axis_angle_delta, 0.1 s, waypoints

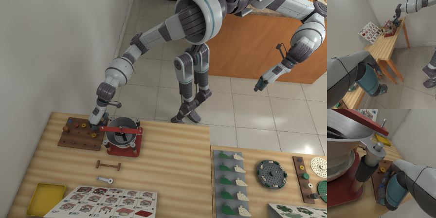R -59 -800 15, 0 -1 -100, 14 -99 1, 5, tips 24 39 133, 27 73 135, 9 55 81. L 414 24 225, -2 -2 -100, 2 100 -2, 23, tips 21 -28 153, 22 -88 154, 9 -54 93. Base. Camera 552 -855 1113, -36 34 -87, 64 77 3

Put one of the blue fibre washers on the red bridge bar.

right position: 0.0 0.0 1.0; rotation: 0.59 -0.80 0.12 0.5; gripper: 0.1; thumb: 0.0 0.3 -0.1; index: -0.1 -0.2 -0.1; middle: 0.0 -0.1 0.1
left position: 0.0 0.0 0.0; gripper: 2.3; thumb: 0.0 -0.1 0.0; index: 0.0 0.0 0.0; middle: 0.0 0.0 -0.1
base: 0.0 0.0 0.0
